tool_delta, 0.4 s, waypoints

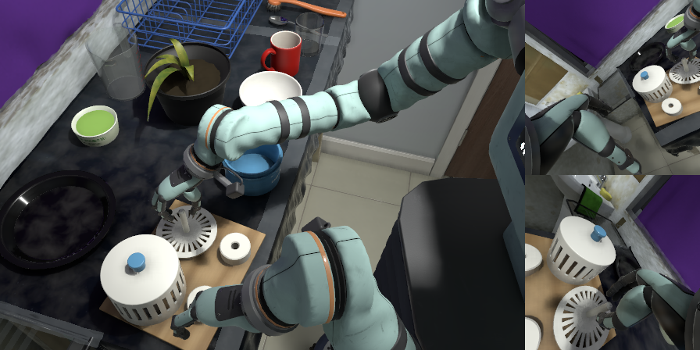R -151 680 452, 0 100 0, -98 0 -21, 30, tips 13 19 104, 18 60 105, 4 62 105. L -44 527 186, 0 100 0, 100 0 -5, 81, tips 13 10 103, 18 -89 104, 3 -89 105. Base. Camera 768, 0 78 62, 100 0 0

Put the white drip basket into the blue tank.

R499500510500500500501t500499500i500501500m500499500 L500500500
